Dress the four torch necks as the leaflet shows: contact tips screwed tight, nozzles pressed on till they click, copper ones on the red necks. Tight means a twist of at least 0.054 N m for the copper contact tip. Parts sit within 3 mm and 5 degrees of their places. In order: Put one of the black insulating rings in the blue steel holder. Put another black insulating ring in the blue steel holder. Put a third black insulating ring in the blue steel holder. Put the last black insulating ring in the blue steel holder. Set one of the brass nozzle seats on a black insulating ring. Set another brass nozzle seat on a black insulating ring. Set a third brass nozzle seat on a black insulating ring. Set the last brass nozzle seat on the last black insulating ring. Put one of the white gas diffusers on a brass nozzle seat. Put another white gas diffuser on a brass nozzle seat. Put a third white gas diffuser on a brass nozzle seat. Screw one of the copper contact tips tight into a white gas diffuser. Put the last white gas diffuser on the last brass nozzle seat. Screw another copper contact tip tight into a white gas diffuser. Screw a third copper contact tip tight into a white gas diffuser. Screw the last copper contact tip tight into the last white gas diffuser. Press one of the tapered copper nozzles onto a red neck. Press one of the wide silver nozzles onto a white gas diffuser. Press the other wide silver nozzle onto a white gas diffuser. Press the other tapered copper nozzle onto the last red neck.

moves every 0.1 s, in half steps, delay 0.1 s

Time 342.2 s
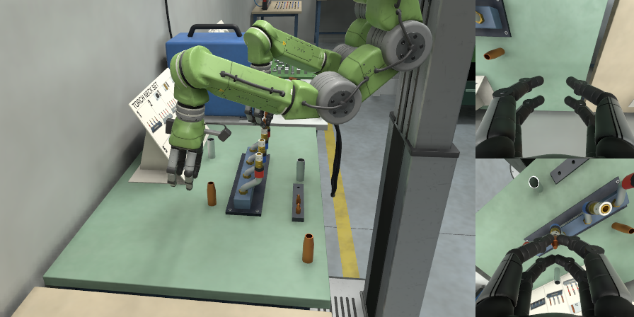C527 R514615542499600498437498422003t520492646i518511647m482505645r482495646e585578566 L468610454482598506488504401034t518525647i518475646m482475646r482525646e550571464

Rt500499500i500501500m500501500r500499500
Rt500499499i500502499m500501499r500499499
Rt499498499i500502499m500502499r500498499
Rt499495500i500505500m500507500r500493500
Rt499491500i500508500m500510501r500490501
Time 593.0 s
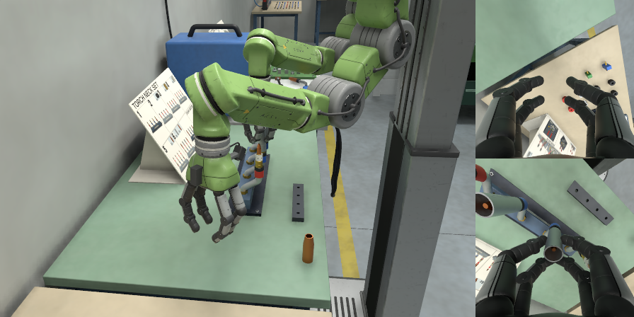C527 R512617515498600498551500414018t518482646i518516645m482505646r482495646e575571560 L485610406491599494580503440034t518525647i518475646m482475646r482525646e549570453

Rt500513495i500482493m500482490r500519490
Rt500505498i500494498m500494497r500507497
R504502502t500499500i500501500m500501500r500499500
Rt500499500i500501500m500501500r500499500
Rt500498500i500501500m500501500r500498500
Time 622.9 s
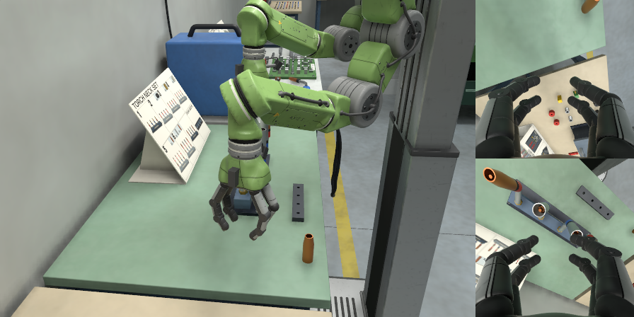C527 R508600530496600497546499411049t518467646i518532646m482532646r482467646e577563563 L501616416493600495590503456046t518531647i518469646m482469646r482531646e564574464

R491498553501510504500 L541512520503484498500
R488498552501512504500 L544516521503484498500
R488498552500512503500 L545518522503484498500
R489496554500510503500 L542516522502484499500
R491498553500510503500 L542516522502484499500
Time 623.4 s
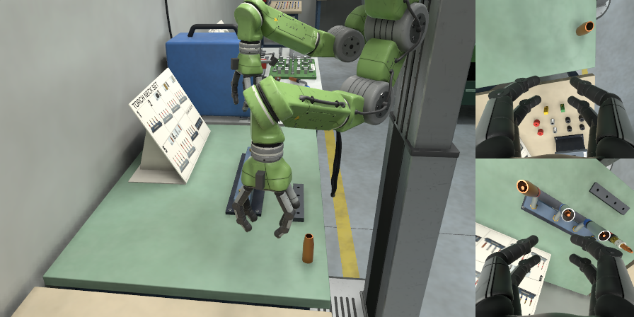C527 R504600544493600496538499407050t518467646i518533646m482532646r482467646e579564564 L512620421496600496595503470046t518531647i518469646m482469646r482531646e573576471

R492498552501510504500 L541514520502484499500
R492498552501510504500 L544512521503486498500
R491496550500510503500 L544510521503488498500
R490498546500508503500 L544514521502488499500
R491500543500508503500 L539516521502490499500e527506532
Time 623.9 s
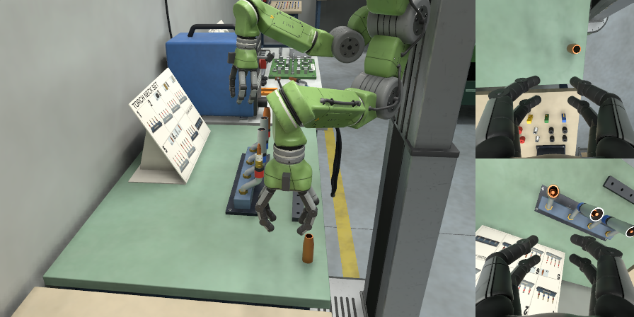C527 R501599558490599495529498404050t518467646i518533646m482532646r482467646e579564564 L523624427497600498599503484046t518531647i518469646m482469646r482531646e581575480

R493500539500506503500e498494501 L540518523502492499500
R495498535501504502500 L542518522
R496496529501504502500 L537522518500498500500
R497498527501504502500 L530530515
R496500522 L520532511
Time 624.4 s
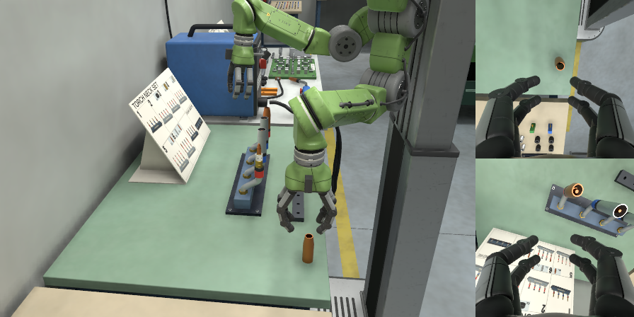C527 R498599568488599495524498403050t518467646i518533646m482532646r482467646e578563565 L533629433497600499599503489046t518531647i518469646m482469646r482531646e587575489

R495500518500502500500 L512534506
R498500514500502500500 L507534503
R498498511 L502532499
L499530498
L500526500
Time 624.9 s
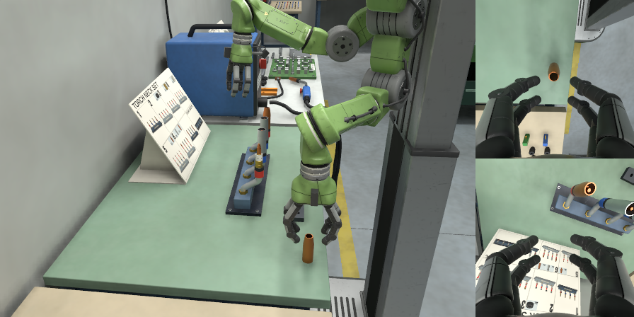C527 R497599572488599495523498403050t518467646i518533646m482532646r482467646e577563565 L535638434497600499599503489046t518531647i518469646m482469646r482531646e588576490

R502500499 L500522500
L503520500
L503516500
L501512502
L501510502
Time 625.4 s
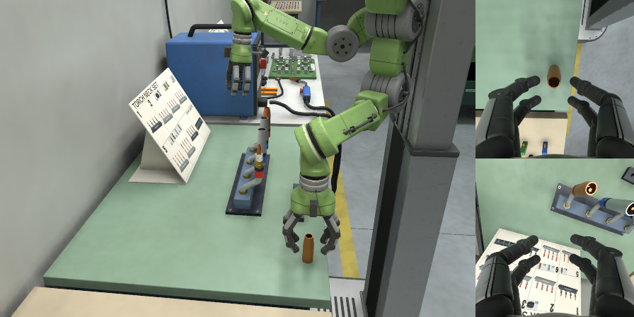C527 R497599572488599496523498403050t518467646i518533646m482532646r482467646e577563565 L535644434497600499599503489046t518531647i518469646m482469646r482531646e588577490

L501506502
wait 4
L502500499
R499498498 L500500497
hold
hold
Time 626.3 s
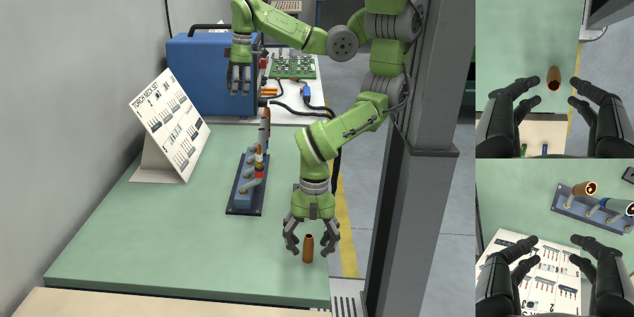C527 R497599572488599496523498403050t518467646i518533646m482532646r482467646e577563565 L535645434497600498599503489046t518531647i518469646m482469646r482531646e588577490

L500500500
R503500500
L501502502
L501506502
L500508500
L500508500
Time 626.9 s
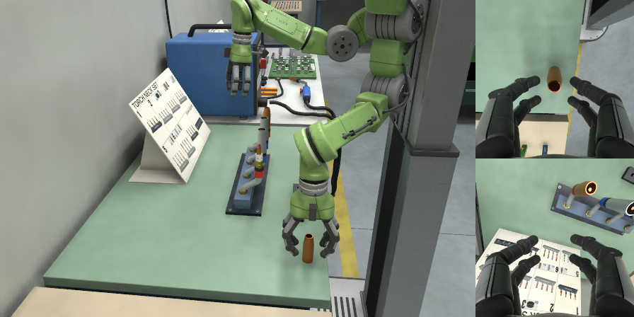C527 R497599572488599496523498403050t518467646i518533646m482532646r482467646e577563565 L535646434497600498599503489046t518531647i518469646m482469646r482531646e588577490

L501508502
L501508502
hold
hold
L502500499t500497500i500502500m500502500r500498500
Lt500495500i500505500m500505500r500495500
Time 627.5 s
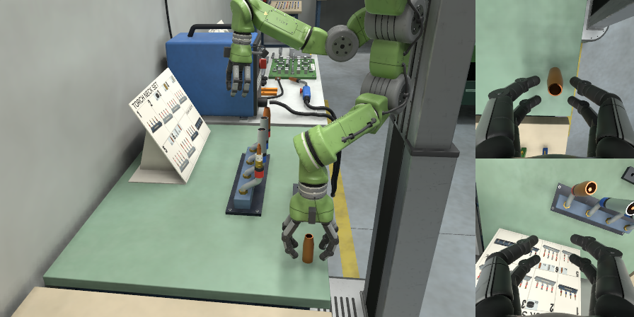C527 R497599572488599496523498403050t518467646i518533646m482532646r482467646e577563565 L535648434497600499599503489046t518531647i518469646m482469646r482531646e588578489

Lt500495500
Lt500495500i500505500m500505500r500495500
Lt500495500i500504500m500504500r500495500
Lt500495500i500504500m500504500r500495500
Lt500495500i500504500m500504500r500495500
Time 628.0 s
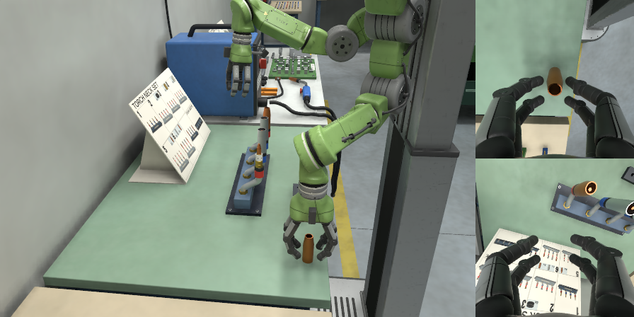C527 R497599572488599496523498403050t518467646i518533646m482532646r482467646e577563565 L535648434497600498599503489031t518522647i518476646m482476646r482523646e588578489

Lt500495500i500504500m500504500r500495500
Lt500495500i500504500m500504500r500495500
Lt500495500i500504500m500504500r500495500
Lt500501500i500499500m500504500r500495500
Lt500501500m500504500r500495500
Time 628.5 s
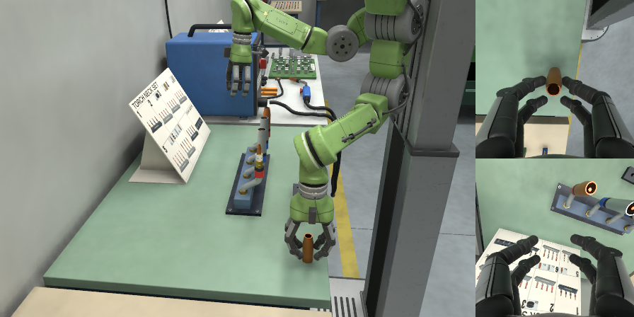C527 R497599572488599496523498403050t518467646i518533646m482532646r482467646e577563565 L535648434497600498599503489023t518518647i518479647m482482646r482516646e588578489

Lm500504500r500495500
Lm500504500r500495500
Lm500504500r500495500
Lm500504500r500495500
Lm500504500r500495500
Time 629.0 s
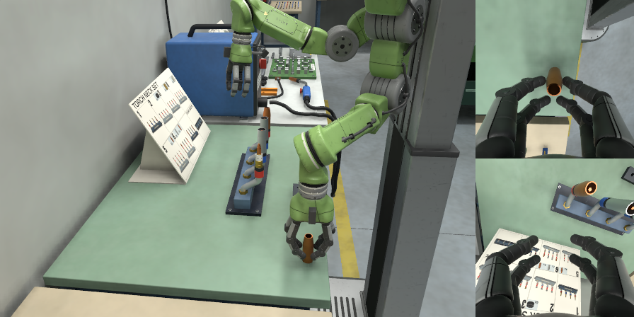C527 R497599572488599496523498403050t518467646i518533646m482532646r482467646e577563565 L535648434497600499599503489025t518519647i518478646m482487646r482509647e588578489

Lm500504500r500495500
Lm500505500
Lm500505500
Lm500505500
Lt500497499i500503500m500503499r500496499
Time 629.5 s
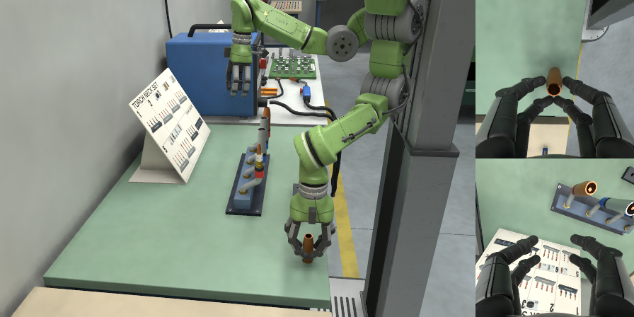C527 R497599572488599496523498403050t518467646i518533646m482532646r482467646e577563565 L535648434497600498599503489025t518519647i518478646m482492647r482506647e588578489

Lt500492497i500510497m500509495r500489495
Lt500488496i500516495m500515492r500483492
Lt500488496i500517494m500516492r500482491
Lm500516492
Lt500489496
